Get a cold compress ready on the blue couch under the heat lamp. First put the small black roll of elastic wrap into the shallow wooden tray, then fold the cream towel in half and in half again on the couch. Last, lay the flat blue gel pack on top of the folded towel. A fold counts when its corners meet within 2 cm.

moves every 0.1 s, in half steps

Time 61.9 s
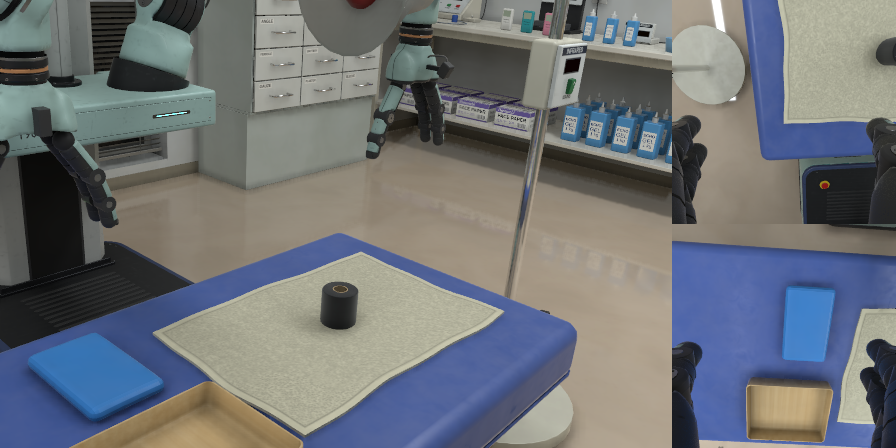C521 R412583446500600500567500575152t500408677i515590678m485590678e353466491 L536578562500600500433500426152t500592677i515409678m485409678e480466617

hold
R500502500 L500504500
R500512500e500512500 L500512500e500512500
R500524500e500526500 L500526500e500526500
R500538500e500538500 L500538500e500538500
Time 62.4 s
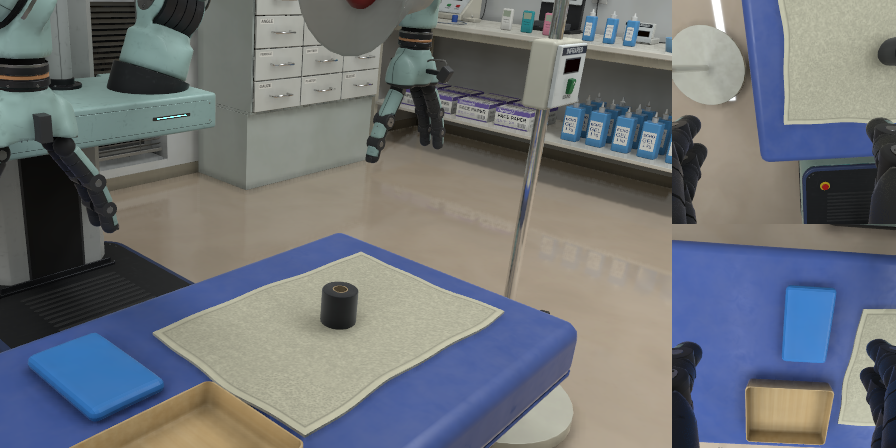C521 R412586446500600500567500575152t500408677i515590678m485590678e353468491 L536581562500600500433500426152t500592677i515409678m485409678e480469617

R500546500e500544498 L500546500e500544500
R500552500e502548499 L500552500e502546499
R500552500e502546499 L500552500e502546499
R500542500e500542500 L500542500e500542500
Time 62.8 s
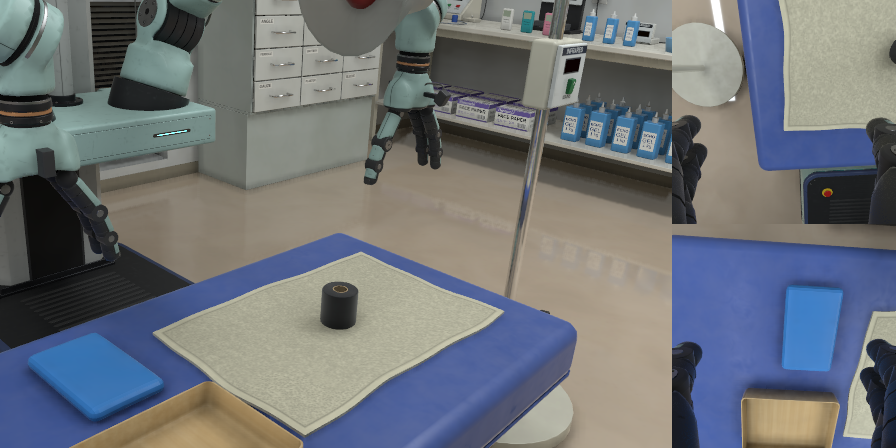C521 R412596446500600500567500574152t500408677i515590678m485590678e353478491 L536591562500600500433500426152t500592677i515409678m485409678e480479616

R500540500e498542500 L500538500e498540501
R500540500e500542500 L500540500e500540502
R500542500e500542500 L500540500e500540500
R500540500e500540500 L500542502e500540500
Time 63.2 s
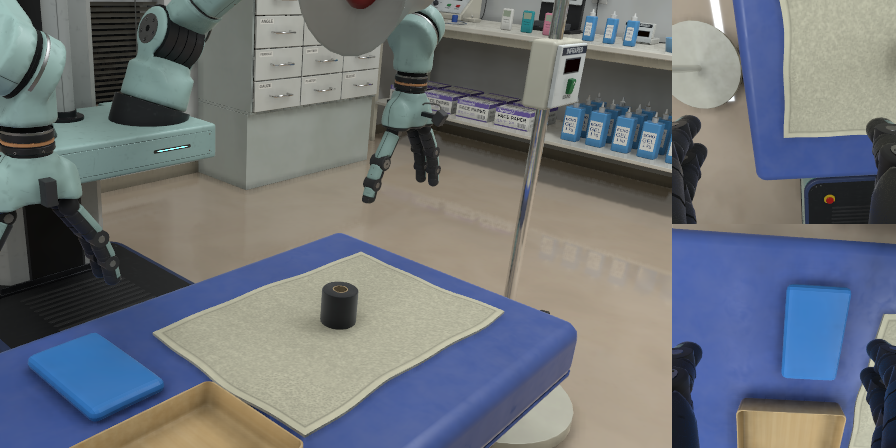C521 R412605446500600500567500574152t500408677i515590678m485590678e353486491 L536600562500600500433500426152t500592677i515409678m485409678e480487616

R500538500e500540500 L500538500e500540500
R500540500e500540500 L500540500e500540500
R500540500e500540500 L500540500e500540500
R500540500e500540500 L498540500e500540500
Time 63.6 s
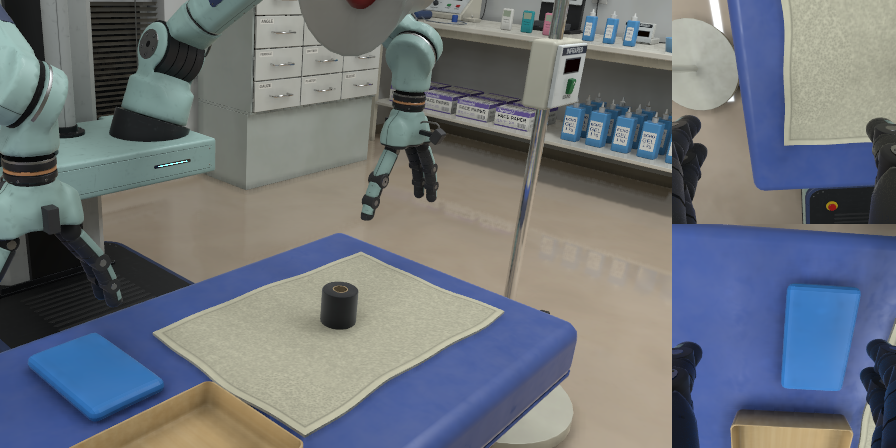C521 R412613446500600500567500574152t500408677i515590678m485590678e353495491 L536608562500600500433500426152t500592677i515409678m485409678e480495616

R500540500e500540500 L500540500e500540500
R500538500e500540502 L500538500e500540500
R500540500e500540502 L500538500e500540502
R500538500e500540502 L500536500e498540501
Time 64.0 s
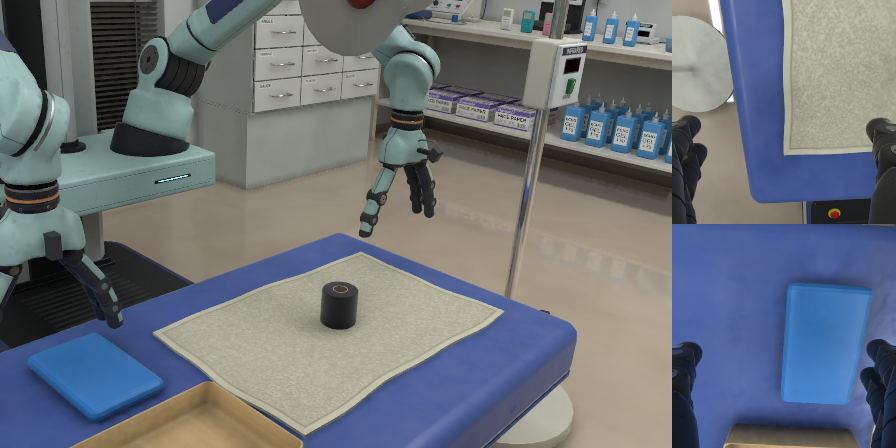C521 R412622446500600500567500575152t500408677i515590678m485590678e353503491 L536617562500600500433500426152t500592677i515409678m485409678e480504616

R500530500e497538503 L500530500e497538503
R500518500e497524503 L500520500e498526501
Re498510501
hold
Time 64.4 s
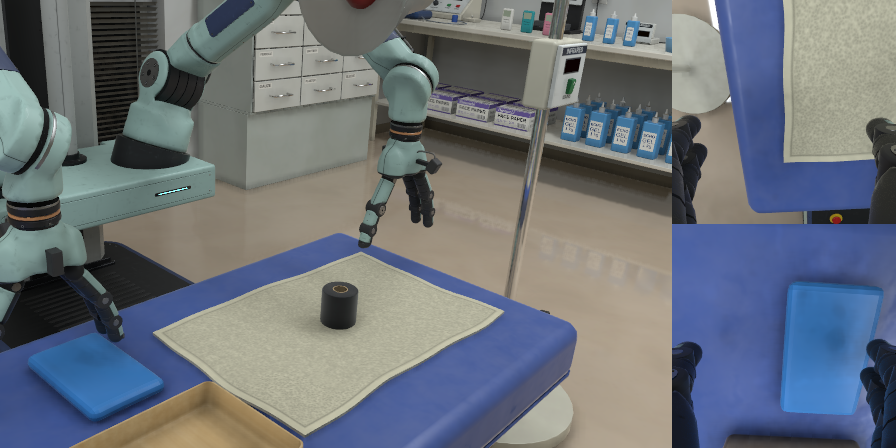C521 R412626446500600500567500575152t500408677i515590678m485590678e353509491 L536621562500600500433500426152t500592677i515409678m485409678e480509617

hold
hold
R536498528497496495500t500503500i500498500m500498500
R575494554493490488500t500506500i500494500m500494500
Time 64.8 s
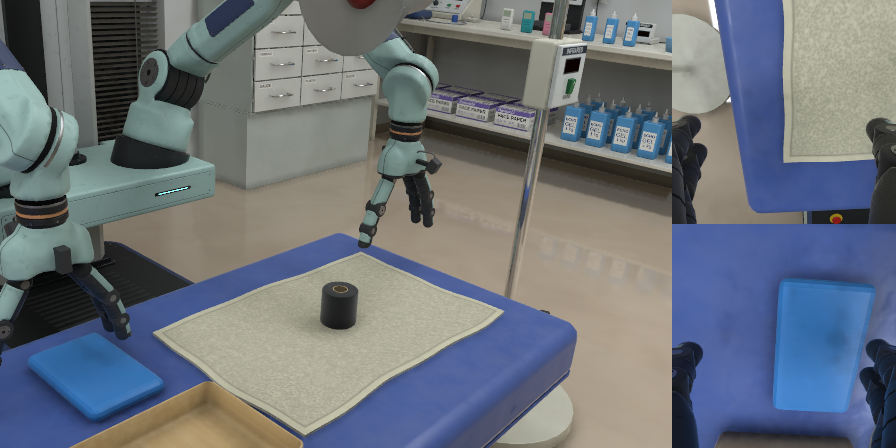C521 R417626449503600499565499576152t500410677i515589678m485589678e353508492 L536621562500600500433500426152t500592677i515409678m485409678e480509617

R596492568491488485500t500509500i500491500m500491500
R593492565491488485500t500510500i500490500m500490500
R593494565491488485500t500510500i500490500m500490500
R592492567492488483500t500508499i500490499m500490499
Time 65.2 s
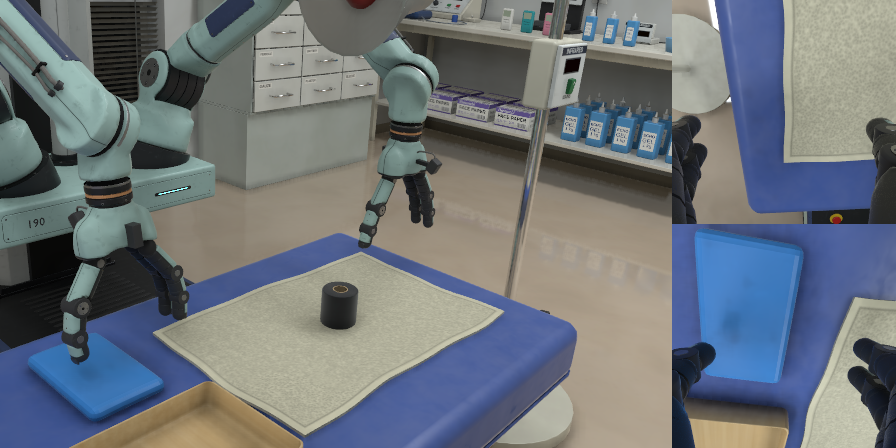C521 R437624462513599493558498581130t500423677i515575679m485575679e360506496 L536621562500600500433500426152t500592677i515409678m485409678e480509617

R592494567492490483500t500506499i500490499m500490499
R593494565492490483500t500506500i500490500m500490500
R593494565491488485500t500506500i500490500m500490500
R591494564491488485500t500507500i500489500m500489500
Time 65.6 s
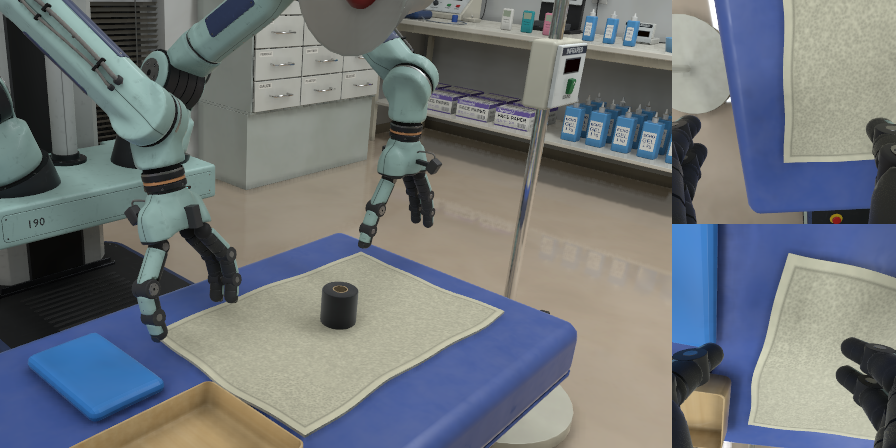C521 R457623476524596488552498586110t500430677i515563678m485563678e369505501 L536621562500600500433500426152t500592677i515409678m485409678e480509617

R593492565492488483500t500508500i500490500m500490500
R593494565492488483500t500509500i500495500m500495500
R591494564492488483500t500509500i500497500m500497500
R591494564492488483500t500498500
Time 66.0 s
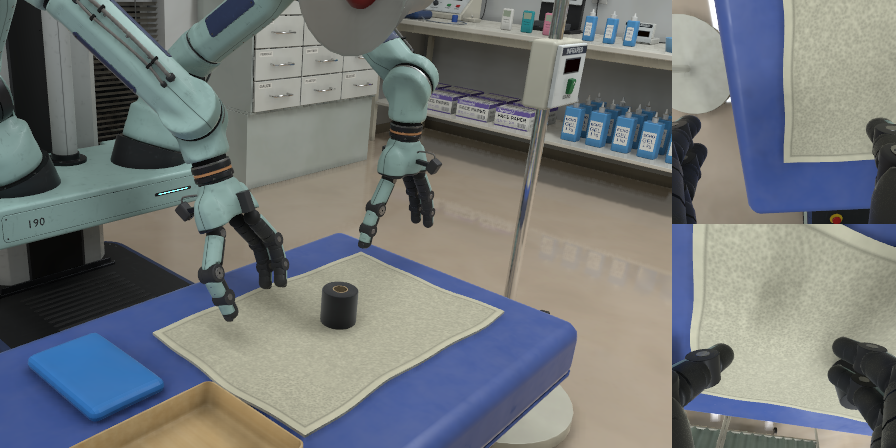C521 R477622489535592485544498590093t500440677i515556678m485556678e380505508 L536621562500600500433500426152t500592677i515409678m485409678e480509617

R593492565491488485500t500503501i500492500m500492500
R593494565491490485500t500499500i500499500m500499500
R593494565490490483500t500504500
R586494559492490483500t500504499
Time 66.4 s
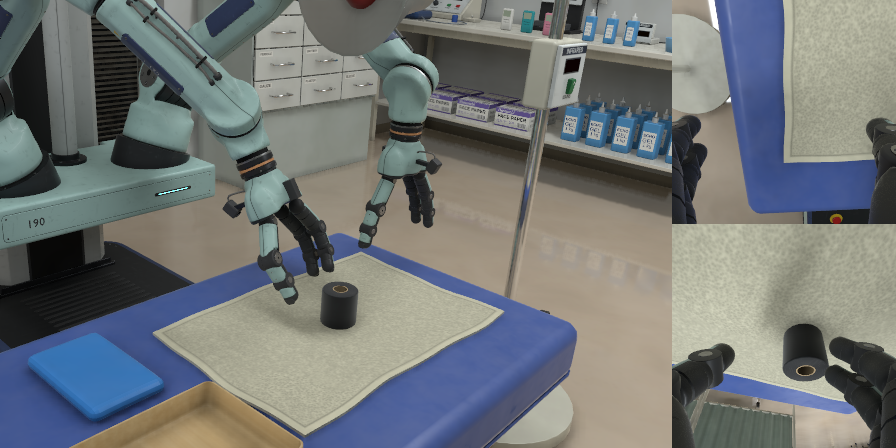C521 R497620502546587483536499593090t500441677i515554678m485554678e392507517 L536621562500600500433500426152t500592677i515409678m485409678e480509617

R554494538494492490500
R519498513
Rt500501500
hold
hold
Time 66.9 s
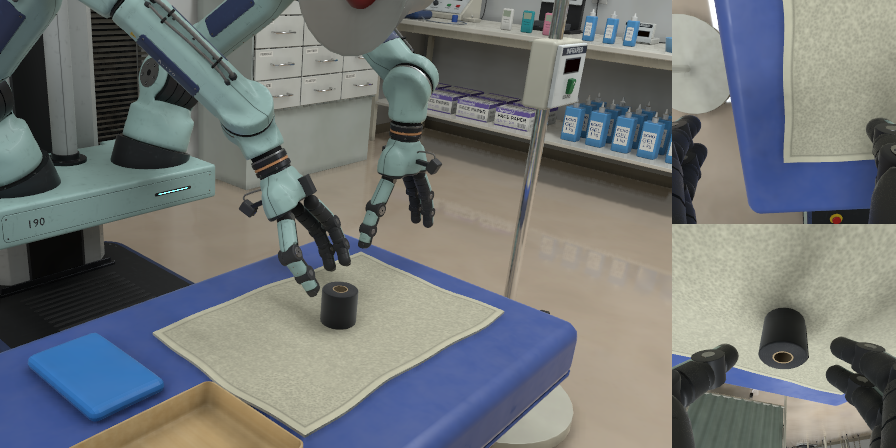C521 R502620506549586482534500594088t500444676i515554678m485554678e396508521 L536621562500600500433500426152t500592677i515409678m485409678e480509617

R512526495
R527554492
R533572490
R529564491
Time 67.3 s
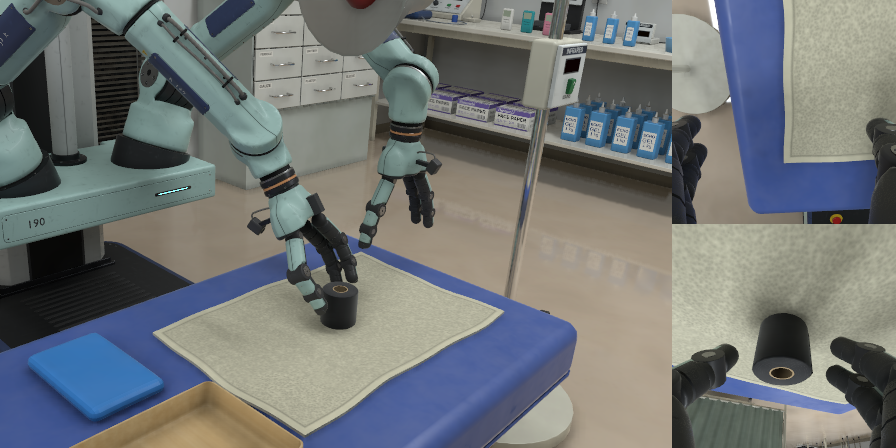C521 R506629504548586482534500594088t500444676i515554678m485554678e402514521 L536621562500600500433500426152t500592677i515409678m485409678e480509617

R518540494
hold
hold
hold
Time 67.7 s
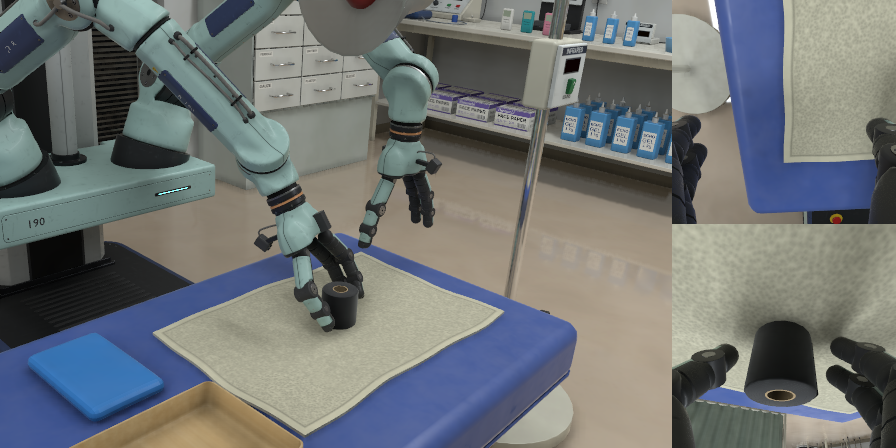C521 R508634503549585482534500594088t500444676i515554678m485554678e406518521 L536621562500600500433500426152t500592677i515409678m485409678e480509617

hold
Rt500504500i500496500m500496500
Rt500507500i500493500m500493500
Rt500510500i500490500m500490500
Rt500511500i500489500m500489500
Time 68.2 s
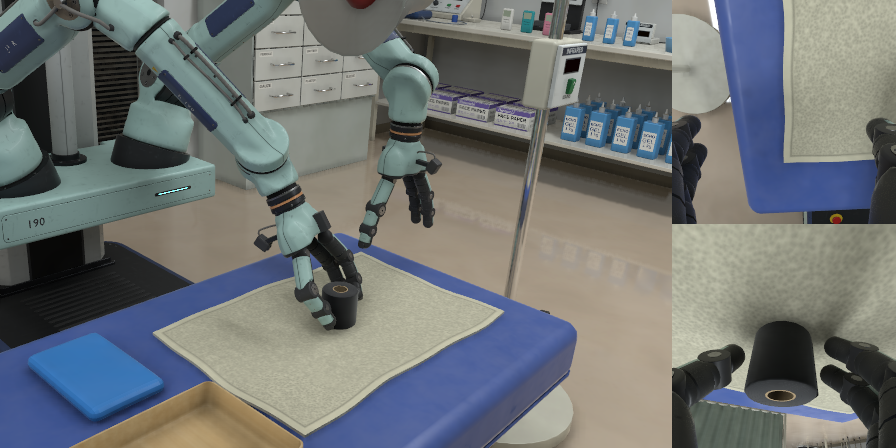C521 R508634503549585482534500594072t500452676i515547678m485547678e406518521 L536621562500600500433500426152t500592677i515409678m485409678e480509617

Rt500512500i500488500m500488500
Rt500512500i500488500m500488500
Rt500511500i500488500m500488500
Rt500501500i500500499m500500499
